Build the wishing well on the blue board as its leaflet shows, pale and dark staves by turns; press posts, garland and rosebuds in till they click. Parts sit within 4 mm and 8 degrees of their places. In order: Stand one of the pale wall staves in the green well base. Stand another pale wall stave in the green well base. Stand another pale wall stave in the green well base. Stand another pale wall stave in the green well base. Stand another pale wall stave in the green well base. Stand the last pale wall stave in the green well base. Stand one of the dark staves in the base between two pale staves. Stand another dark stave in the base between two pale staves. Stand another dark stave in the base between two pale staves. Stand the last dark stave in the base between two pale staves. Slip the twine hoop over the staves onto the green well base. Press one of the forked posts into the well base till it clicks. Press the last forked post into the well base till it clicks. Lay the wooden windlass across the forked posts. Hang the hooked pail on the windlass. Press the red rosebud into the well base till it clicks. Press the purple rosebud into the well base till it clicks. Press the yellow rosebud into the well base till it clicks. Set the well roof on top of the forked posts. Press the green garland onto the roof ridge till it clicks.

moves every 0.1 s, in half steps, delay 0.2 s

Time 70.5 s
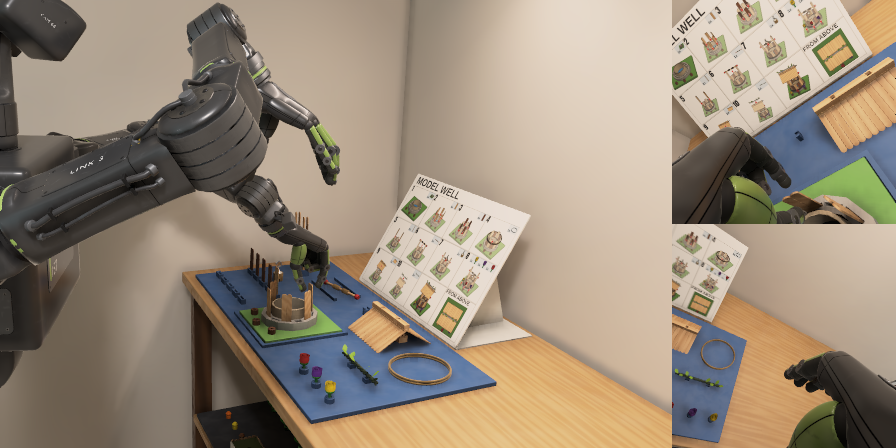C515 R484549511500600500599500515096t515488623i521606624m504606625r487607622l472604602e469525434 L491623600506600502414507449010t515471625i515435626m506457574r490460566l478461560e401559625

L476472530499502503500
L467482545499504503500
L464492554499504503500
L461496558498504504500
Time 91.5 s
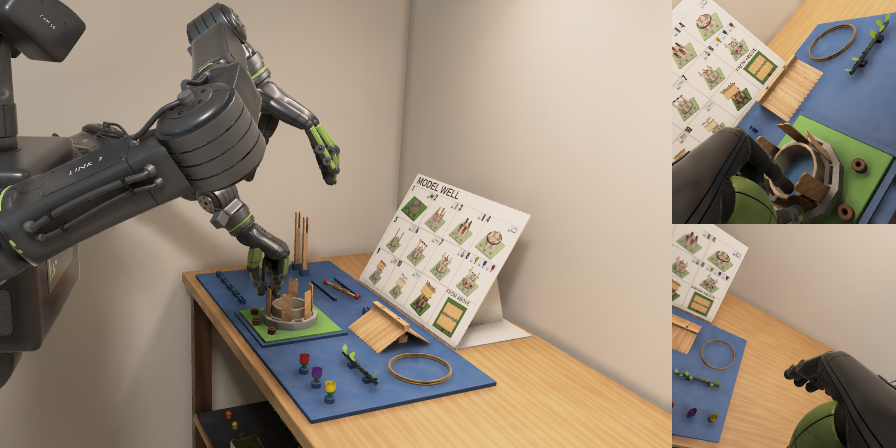C515 R484549511500600500599500515096t515488623i521606624m504606625r487607622l472604602e469525434 L470626596503600500400503498005t515470625i516442626m507456567r490459560l478459554e377562627

Lm499500502r500500502l500500502
Lr500500502
Ll500500502
Lr500501501
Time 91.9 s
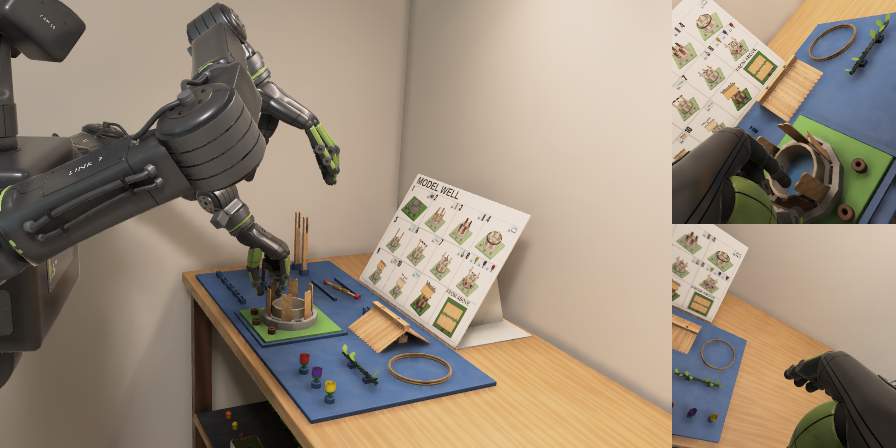C515 R484549511500600500599500515096t515488623i521606624m504606625r487607622l472604602e469525434 L470626596503600500400503498010t515471625i515435626m506456574r490459565l478460557e377562627

Ll501501502
hold
L497492499
L497486499
L498474497
L498460497
L497456509500498500500t500501500i500499500
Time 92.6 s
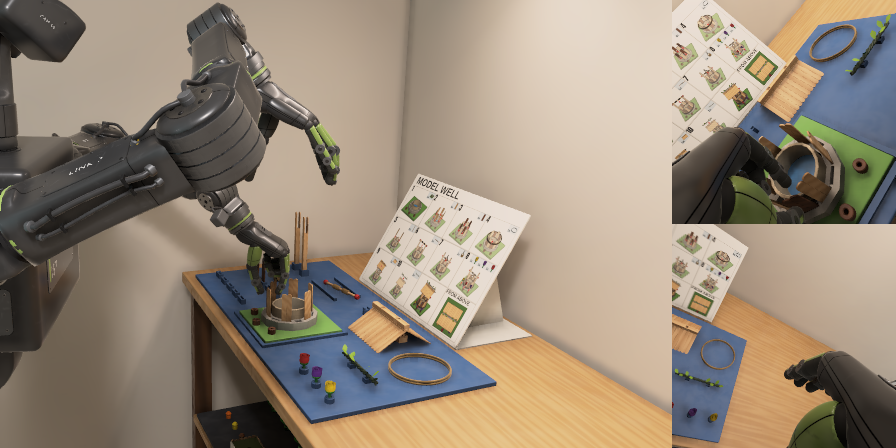C515 R484549511500600500599500515096t515488623i521606624m504606625r487607622l472604602e469525434 L470625596503600500400503498010t515471625i515435626m506456574r490460566l479461560e377562627

L493456533500492500500
L490468554500488500500
L489484567500486500500
L488494574501484502500
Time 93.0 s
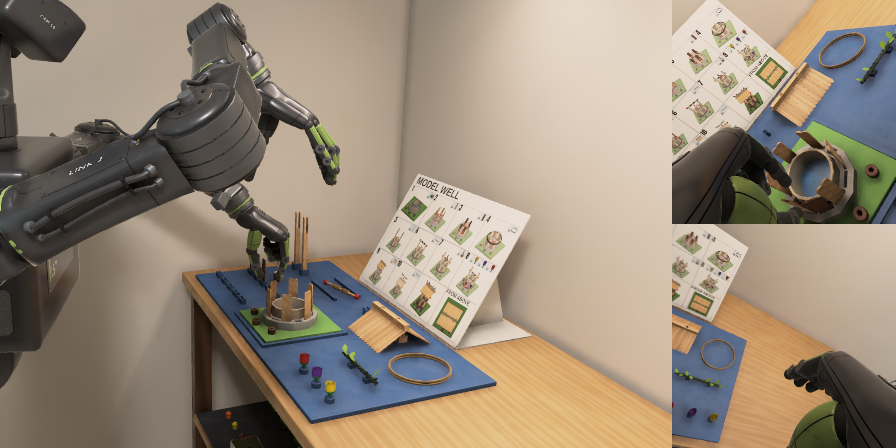C515 R484549511500600500599500515096t515488623i521606624m504606625r487607622l472604602e469525434 L469616599503600500400503495011t515472625i516434626m506456574r490460566l479461560e373561627

L487498575499482503500
L485498576500482500500
L484498575500482500500
L485498576501482502500
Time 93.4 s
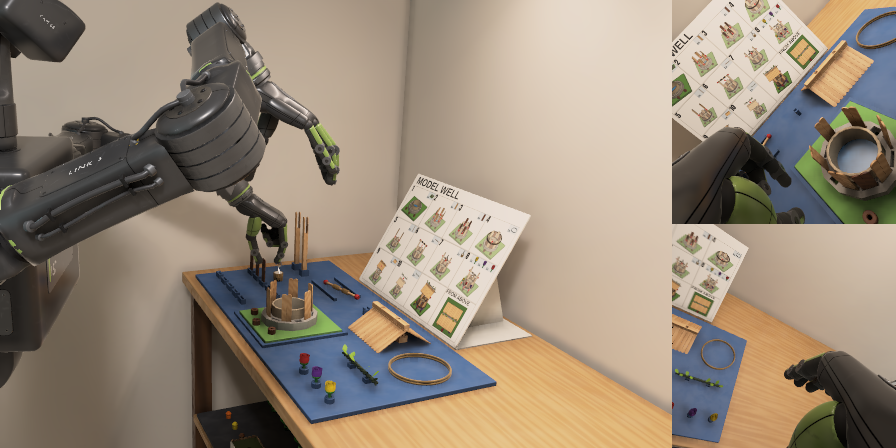C515 R484549511500600500599500515096t515488623i521606624m504606625r487607622l472604602e469525434 L468615613502600500401502485011t515472625i516434626m506456574r490460566l479461560e368560626

L487496575501482502500
L488496577501482502500
L488498577501482502500
L488506570501484502500
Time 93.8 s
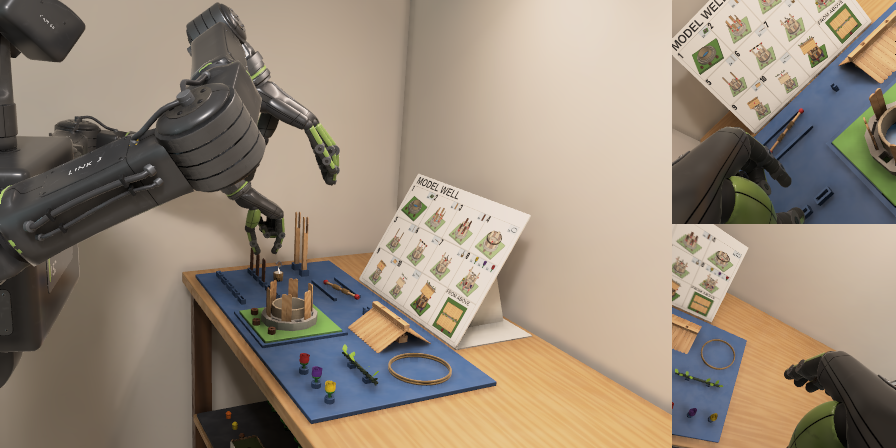C515 R484549511500600500599500515096t515488623i521606624m504606625r487607622l472604602e469525434 L465615630501600500404501472011t515472625i516434626m506456574r490460566l479461560e365560626

L491518560500486500500
L494530542502490499500
L495540518
L497542502
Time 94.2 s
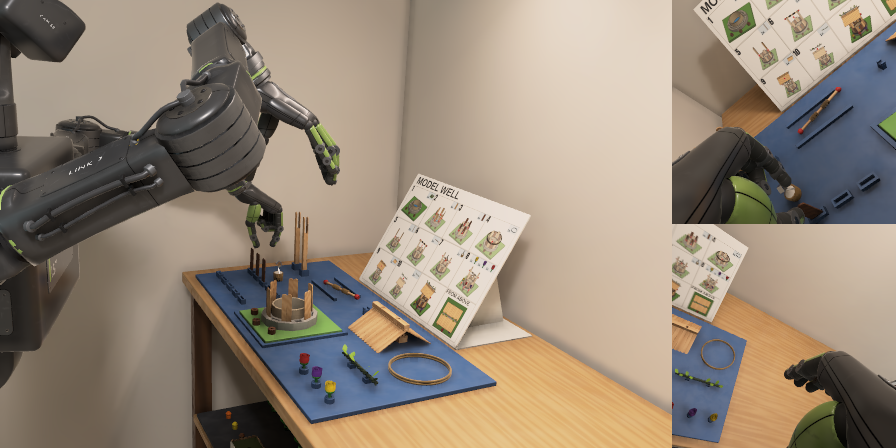C515 R484549511500600500599500515096t515488623i521606624m504606625r487607622l472604602e469525434 L462616647500600499408500460011t515472625i516434626m506456574r490460566l479461560e366560626

L498536497
L498526497
L499516498500500500500
L499508498
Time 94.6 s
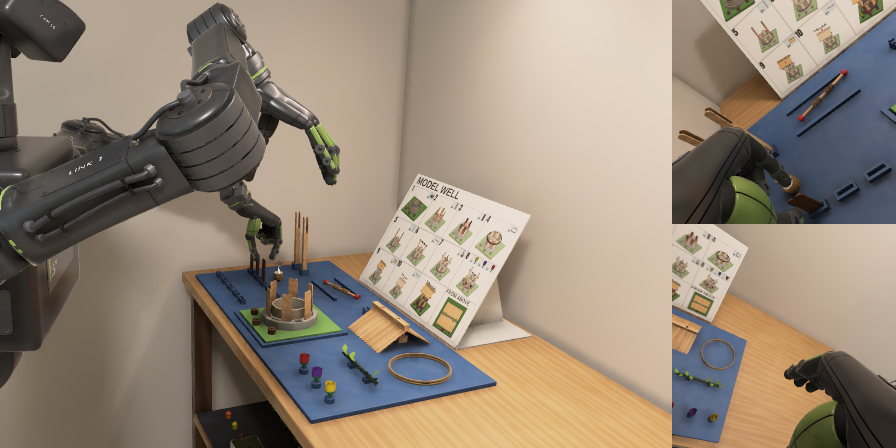C515 R484549511500600500599500515096t515488623i521606624m504606625r487607622l472604602e469525434 L462626651500600500410500457011t515472625i516434626m506456574r490460566l479461560e367560626

L498502497
L498498497
hold
hold
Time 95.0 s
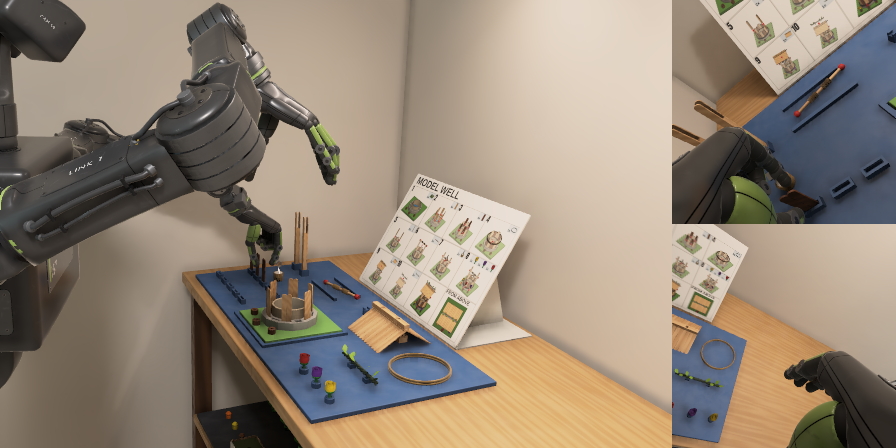C515 R484549511500600500599500515096t515488623i521606624m504606625r487607622l472604602e469525434 L462629651500600500410500457011t515472625i516434626m506456574r490460566l479461560e368560626

Lt500494500i500507500
hold
Lt500494500i500508500
Lt500495500i501507500
Lt500495500i501507500
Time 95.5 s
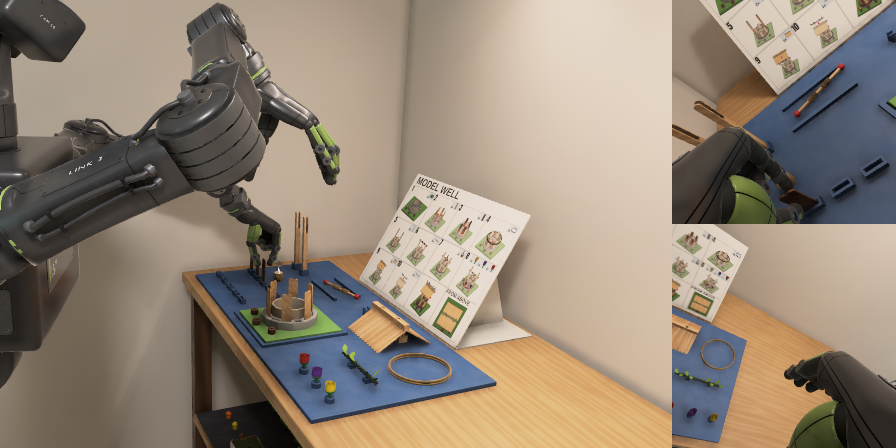C515 R484549511500600500599500515096t515488623i521606624m504606625r487607622l472604602e469525434 L462629651500600500410500457004t515467625i516440626m506456574r490460566l479461560e368560626

Lt500495500i501507499
Lt500495500
Lt500498499
Lt500494498i501507498m500500499r500500499l500500499
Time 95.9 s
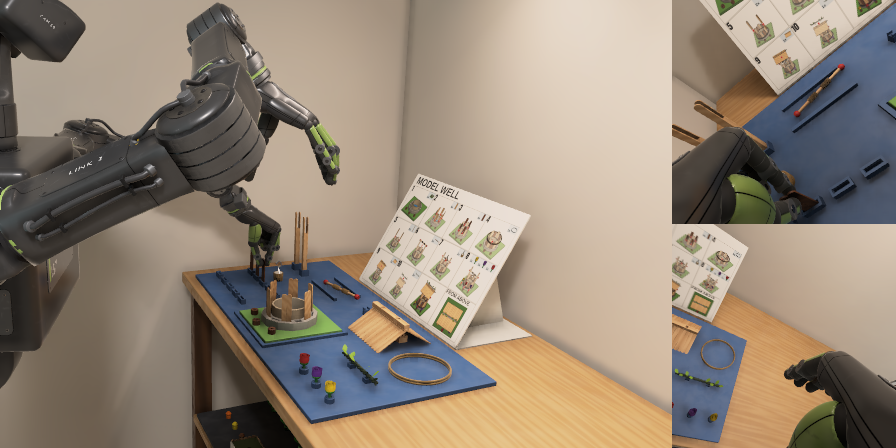C515 R484549511500600500599500515096t515488623i521606624m504606625r487607622l472604602e469525434 L462629651500600500410500457000t515462625i517448626m506456574r490460566l479461560e368560626

Li501508497m501500497r500500497l500500497
Lt500493498
L499492498t501493498m500500497r500500497l500500497
L499484498m500500497r500500497
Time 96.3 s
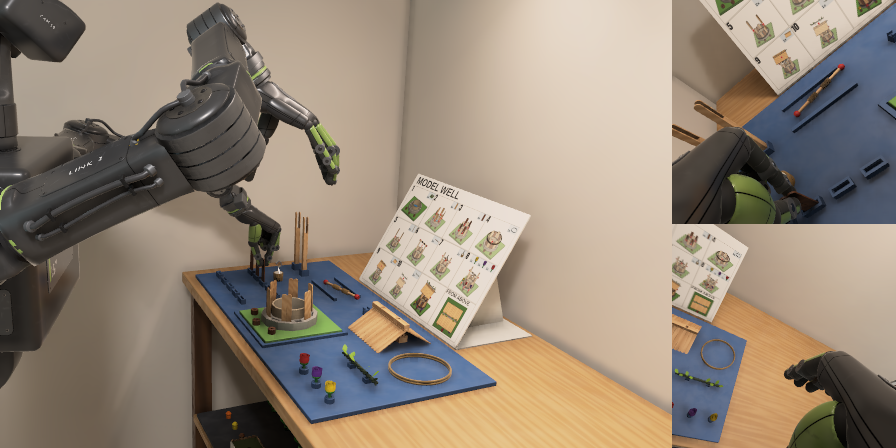C515 R484549511500600500599500515096t515488623i521606624m504606625r487607622l472604602e469525434 L462629651500600500410500457000t515462625i517449625m506456572r490460564l479461558e368560626

L499472498m500500497l500499498
L498462497
L498448497m500500498r500499498l500499498
L496436498
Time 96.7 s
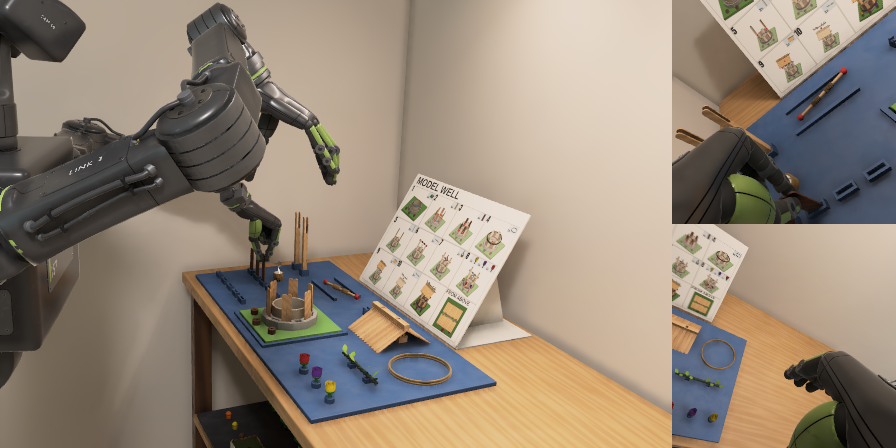C515 R484549511500600500599500515096t515488623i521606624m504606625r487607622l472604602e469525434 L462625651500600500410500457000t515461625i517449625m506456568r490460561l479460555e367560626

L498428494e493502500
L501426487500498500500e497504499
L504438469500492500500e500502500
L509462444502484499500e503500501
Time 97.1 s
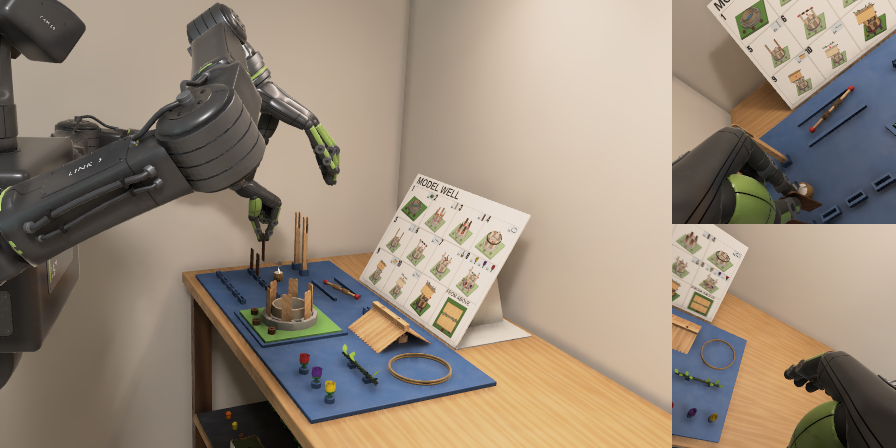C515 R484549511500600500599500515096t515488623i521606624m504606625r487607622l472604602e469525434 L462612650500600500410500457000t515461625i517449625m506456567r490459559l478460553e365560626

L513484428502480499500
L514494422500480500500
L514498422500480500500
L514498422502478499500
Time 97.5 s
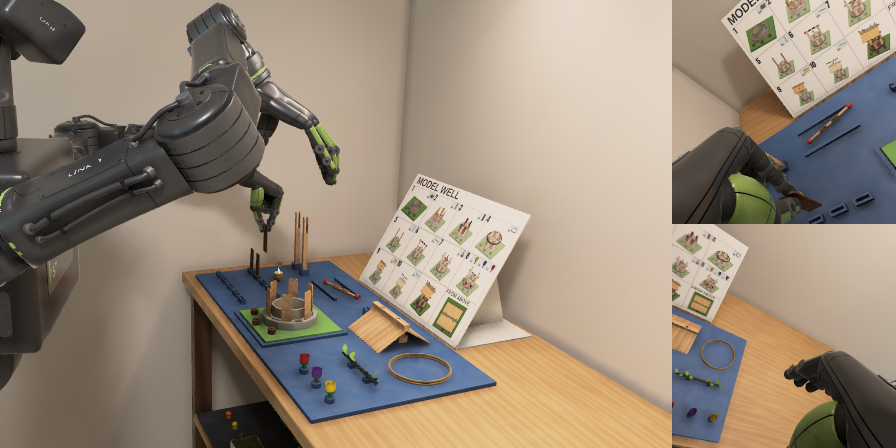C515 R484549511500600500599500515096t515488623i521606624m504606625r487607622l472604602e469525434 L464605638501600501416501446000t515461625i517449625m506456567r490459559l478460553e366560626

L514498422501478497500
L512496423499480498500e545496504
L512498423500480500500e557496504
Re499496503 L512500423502478499500e565496501
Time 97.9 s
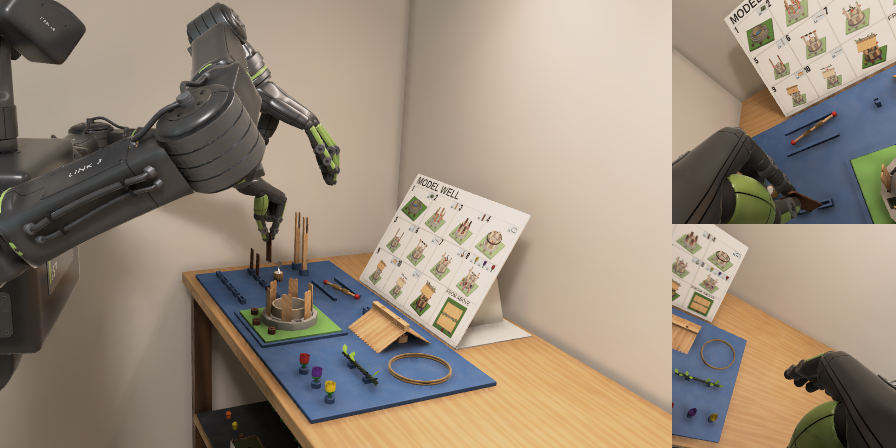C515 R484549511500600500599500515096t515488623i521606624m504606625r487607622l472604602e469525434 L467605624502600502424503435000t515461625i517449625m506456567r490459559l478460553e373560627

L514500422502478499500
L514494422502480499500
L513498420500480500500
L514498422500478500500
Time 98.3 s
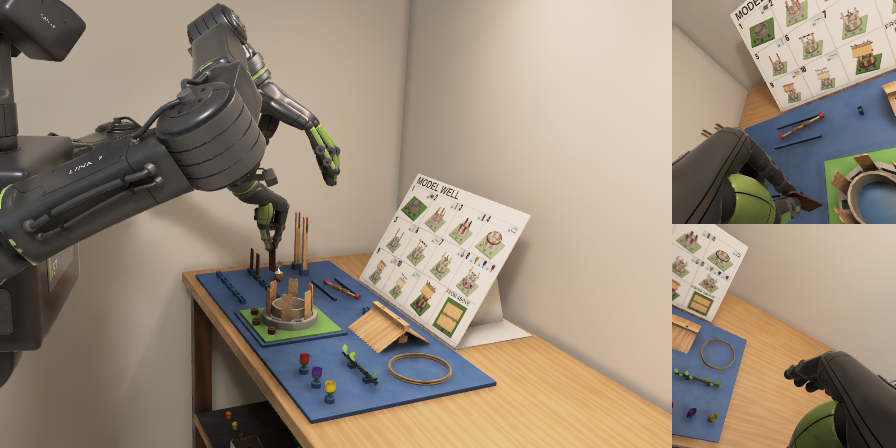C515 R484549511500600500599500515096t515488623i521606624m504606625r487607622l472604602e469524434 L471605605503600503437504423000t515461625i517449625m506456567r490459559l478460553e386560627

L511508429500480500500
L509524440500484500500e571506478
L504538459500490500500
L501544480
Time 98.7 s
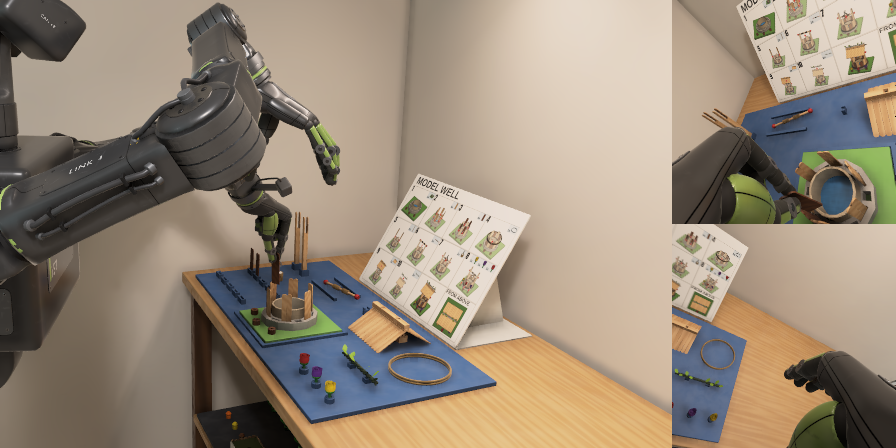C515 R484549511500600500599500515096t515488623i521606624m504606625r487607622l472604602e469524434 L474607589503600504449505414000t515461625i517449625m506456567r490459559l478460553e405561623

L498542494
L499536498500500500500
L499526498i501506498m500500499r500499500
L499516498
